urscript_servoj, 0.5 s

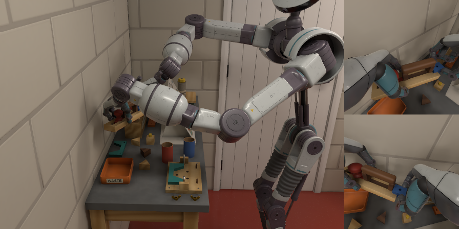R joints 108 26 -111 100 49 -69 124, 772 24 222, 18 28 -94, 87 -49 2, 13, tips 25 35 133, 26 80 135, 9 56 79. L joints 67 25 -32 67 71 -79 -3, 850 150 227, -23 -33 -91, -86 52 3, 52, tips 21 -19 153, 29 -91 155, 5 -91 154. Torso joints 555. Base. Camera 692 1511 815, -5 -92 -39, -100 5 0
servoj([1.8899, 0.4471, -1.9380, 1.7457, 0.8629, -1.1989, 2.1648]) # right
rq_move(228) # right
set_thumb([0.025, 0.035, 0.133]) # right
set_index([0.026, 0.080, 0.135]) # right
set_middle([0.009, 0.056, 0.079]) # right
servoj([1.1692, 0.4446, -0.5532, 1.1752, 1.2388, -1.3833, -0.0559]) # left
rq_move(144) # left
set_thumb([0.021, -0.019, 0.153]) # left
set_index([0.029, -0.091, 0.155]) # left
set_middle([0.005, -0.091, 0.154]) # left
set_torso([0.555])
set_base([0.000, 0.000, 0.0000])

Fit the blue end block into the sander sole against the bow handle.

servoj([1.8951, 0.4199, -1.9436, 1.7181, 0.8726, -1.1910, 2.1675]) # right
rq_move(255) # right
set_thumb([0.025, 0.043, 0.130]) # right
set_index([0.027, 0.071, 0.131]) # right
servoj([1.1697, 0.4454, -0.5521, 1.1798, 1.2380, -1.3833, -0.0479]) # left
rq_move(176) # left
set_thumb([0.025, -0.052, 0.146]) # left
set_index([0.030, -0.070, 0.149]) # left
set_middle([0.006, -0.079, 0.151]) # left
set_base([0.000, 0.000, -0.0001])
